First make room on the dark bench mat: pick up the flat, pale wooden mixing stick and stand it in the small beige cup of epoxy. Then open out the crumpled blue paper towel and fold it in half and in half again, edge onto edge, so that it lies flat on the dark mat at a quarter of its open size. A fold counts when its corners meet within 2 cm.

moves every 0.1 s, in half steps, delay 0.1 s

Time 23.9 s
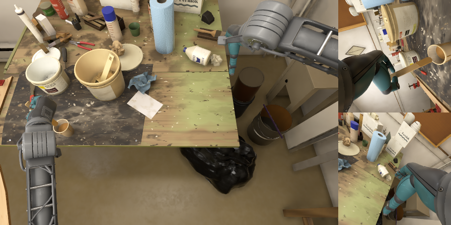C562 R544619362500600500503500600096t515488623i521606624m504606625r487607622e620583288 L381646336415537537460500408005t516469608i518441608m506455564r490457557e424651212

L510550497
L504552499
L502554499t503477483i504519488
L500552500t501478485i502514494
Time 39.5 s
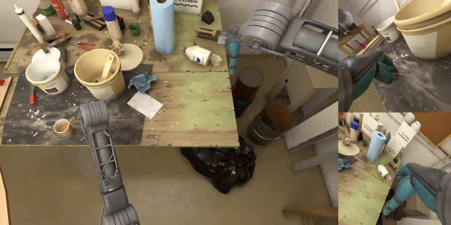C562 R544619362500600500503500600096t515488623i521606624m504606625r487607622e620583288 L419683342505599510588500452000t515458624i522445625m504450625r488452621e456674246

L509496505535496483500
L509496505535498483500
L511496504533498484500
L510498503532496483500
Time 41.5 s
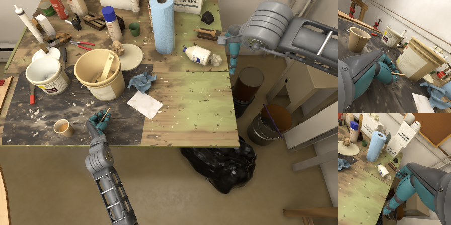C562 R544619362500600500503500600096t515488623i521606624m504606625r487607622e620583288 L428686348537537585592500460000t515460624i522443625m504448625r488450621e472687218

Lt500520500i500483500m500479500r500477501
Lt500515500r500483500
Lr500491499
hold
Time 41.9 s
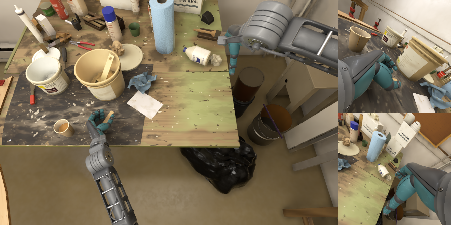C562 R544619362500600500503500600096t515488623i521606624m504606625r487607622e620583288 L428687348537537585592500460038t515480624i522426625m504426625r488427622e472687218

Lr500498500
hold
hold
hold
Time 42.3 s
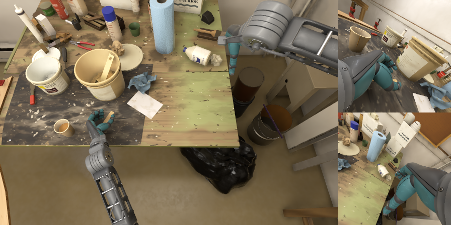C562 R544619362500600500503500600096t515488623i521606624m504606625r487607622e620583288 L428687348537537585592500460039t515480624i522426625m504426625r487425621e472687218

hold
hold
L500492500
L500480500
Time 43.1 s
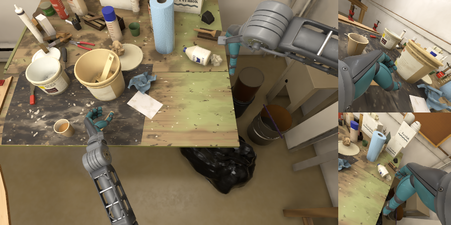C562 R544619362500600500503500600096t515488623i521606624m504606625r487607622e620583288 L428680348537540584591499459039t515480624i522426625m504426625r488425622e471687219

L495480496473504514500
L495484494468504515500
L495484494467506516500
L495484494467506516500
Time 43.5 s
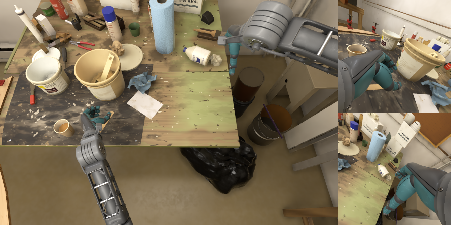C562 R544619362500600500503500600096t515488623i521606624m504606625r487607622e620583288 L427677347535559573590500457039t515480624i522426625m504426625r488425622e465685222

L494486495467506516500
L496486495467506516500
L496488498467506516500
L498490501467504516500
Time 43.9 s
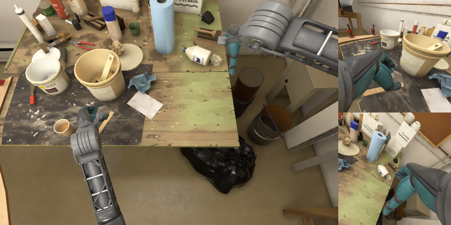C562 R544619362500600500503500600096t515488623i521606624m504606625r487607622e620583288 L426675345530577556588500453039t515480624i522426625m504426625r488425622e457680227

L502496506468504517500
L505500509468504517500
L506502511468504517500e468466537
L505502509468502517500
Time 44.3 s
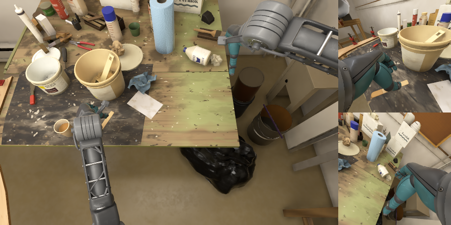C562 R544619362500600500503500600096t515488623i521606624m504606625r487607622e620583288 L426675346519592534587500451039t515480624i522426625m504426625r488425622e448673236

L505502509468502517500
L507502509468504517500
L506502511468504517500
L506504511471504518500
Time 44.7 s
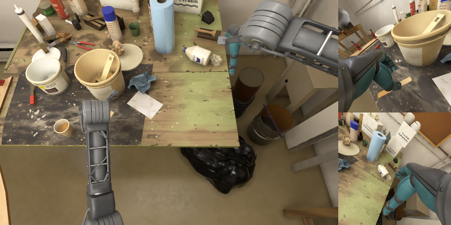C562 R544619362500600500503500600096t515488623i521606624m504606625r487607622e620582288 L426676346509598515586500449039t515480624i522426625m504426625r488425622e445668242

L503502508475502514500
L504502505483502511500
hold
L501502502
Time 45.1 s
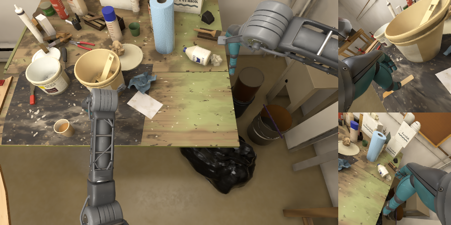C562 R544619362500600500503500600096t515488623i521606624m504606625r487607622e620582288 L427677347500600500585500448039t515480624i522426625m504426625r488425622e444663249

hold
hold
hold
Lt500501501i499498501
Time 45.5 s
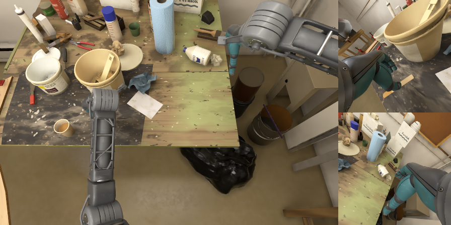C562 R544619362500600500503500600096t515488623i521606624m504606625r487607622e620582288 L427677347500600500585500448039t515480624i522426625m504426625r488425622e445663250

Lt500508502i498491502m500509496r500505498
Lt500519501i496480501m501522480r501519487
Lt500526499i495477499m502528461r502534464
Lt501524497i496479496m502519457r502528456
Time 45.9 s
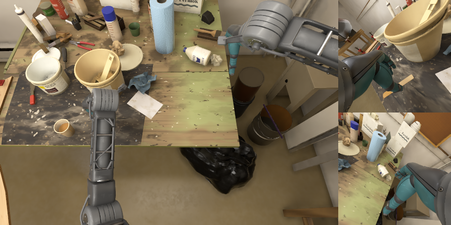C562 R544619362500600500503500600096t515488623i521606624m504606625r487607622e620582288 L427677347500600500585500448051t515493626i519410627m505443612r488440613e445663250

Lt500514498m501507473r502513464
Li499495498
Lt500502500m500501496r501501493
Lr500499495
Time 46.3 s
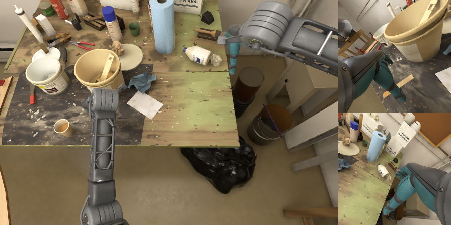C562 R544619362500600500503500600096t515488623i521606624m504606625r487607622e620582288 L427677347500600500585500448071t515512623i515395623m506456576r490461570e445663250

hold
hold
L500502500t500495502i500504502
L501504502t500492502i500509502
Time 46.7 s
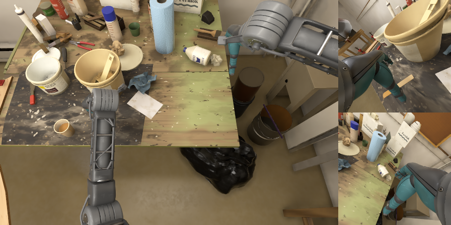C562 R544619362500600500503500600096t515488623i521606624m504606625r487607622e620582288 L427677347500600500585500448070t515512623i515395624m506457574r490460566e445663250

L501508502499498498500t500492501
L501510502499496498500t500489500i500507500
L501512502t500492500i500505500
L501512502498498501500t500502499i500502500
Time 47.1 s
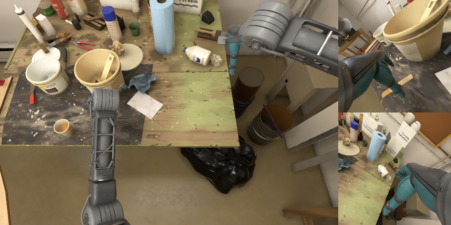C562 R544619362500600500503500600096t515488623i521606624m504606625r487607622e620582288 L427678348501600500586499449054t515500626i515405625m506457574r490460566e445664250

L501512502498498501500t500499500i500509501m500500498r500500498
L501510504501496502500t500497499i500507494m500499500r500501500
L501512504t500490493i500510487m500500501
L501512502500498500500t500492490i500506486r500500501
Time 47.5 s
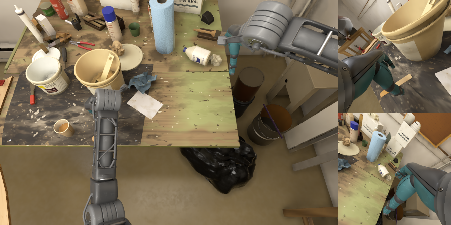C562 R544619362500600500503500600096t515488623i521606624m504606625r487607622e620582288 L427681348500600500587500451043t516495624i515417620m506456574r490460566e446664250

L501512502500498500500t501489483i500502492
L501510502500496500500t501489487i501507494
L501512502500496500500t500491492i500504496
L501512502t499497497i500504497
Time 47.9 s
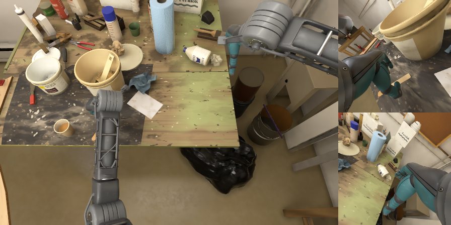C562 R544619362500600500503500600096t515488623i521606624m504606625r487607622e620582288 L427683349500600500588500453027t517483608i516423609m506457575r490460566e447665250

L500516503500498500500t500496499i500504499
L500522503500498500500t500500499i500503499m500500499
L501534502t501497500i501505499m500500497r500500498
L503540500t500502500i500501500m500499500r499500500
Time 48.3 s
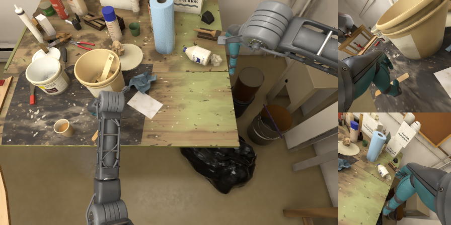C562 R544619362500600500503500600096t515488623i521606624m504606625r487607622e620582288 L427687349500600500589500454022t516480606i517427607m506457574r490460566e448665250

L502538499t500499500i500503500m500500499r500500499
L500528500t500502500i500500501m500500502r500500501
L497516500t500498500i500503500m500500499r500500499
L500506500i500499500m500500501r500500501
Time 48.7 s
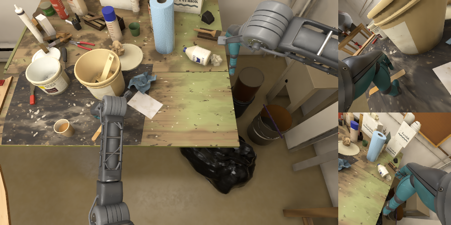C562 R544619362500600500503500600096t515488623i521606624m504606625r487607622e620582288 L428694349500600500589500454021t516480606i517429608m506457574r490460565e449667249

L500500500
hold
hold
L500502500
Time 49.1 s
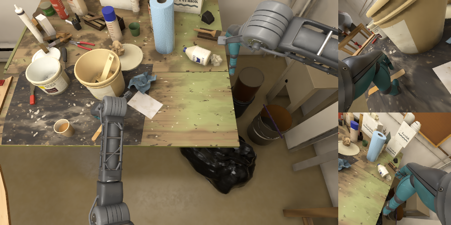C562 R544619362500600500503500600096t515488623i521606624m504606625r487607622e620582288 L428694349500600500589500454020t516478606i517429607m506457574r490460566e449668249

L500506500
L500510500
L500512500
L500512500
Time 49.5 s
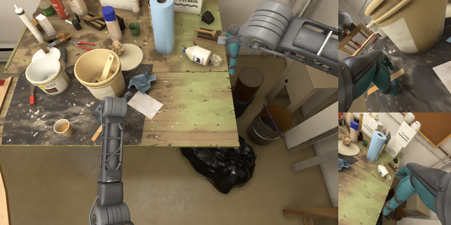C562 R544619362500600500503500600096t515488623i521606624m504606625r487607622e620582288 L427695349500600500589500454020t516478606i517429607m506457574r490460566e449668248

L500512500
L500510500
L500510500
L500512500
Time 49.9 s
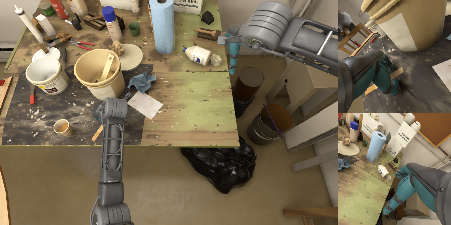C562 R544619362500600500503500600096t515488623i521606624m504606625r487607622e620582288 L427697349500600500589500454019t516478606i517429607m506457574r490460566e449668248

L500500500
L502500499
L502500499t501500501i500499502
Li500499501
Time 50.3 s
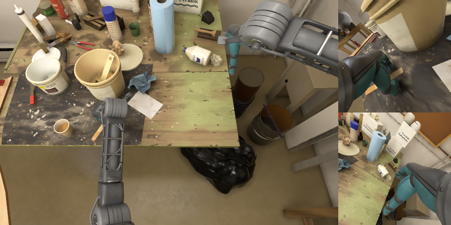C562 R544619362500600500503500600096t515488623i521606624m504606625r487607622e620583288 L427697349500600500589500454020t516478606i517429607m506457574r490460566e450668248

hold
hold
Lt500495500i500505501
Li500505500
